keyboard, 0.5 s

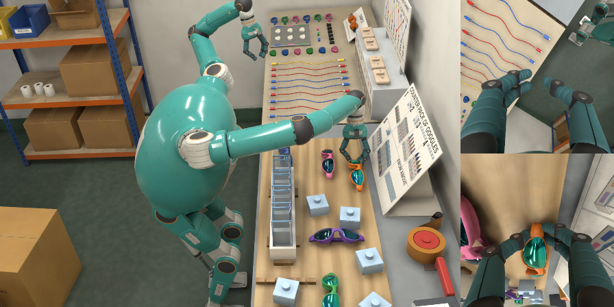R 348 1190 1464, -1 97 -26, 100 -1 -6, 17, tips 0 -18 145, 12 15 146, -12 17 146. L 18 952 1926, 18 98 -1, -90 16 -41, 16, tips 0 17 145, 12 -16 146, -12 -16 147. Base. Camera 1220, -6 60 79, 99 11 0

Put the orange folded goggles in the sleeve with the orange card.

R> d1 r27 x17 thumb 0 13 -9 index 0 -12 -7 middle 0 -12 -6 L> x1
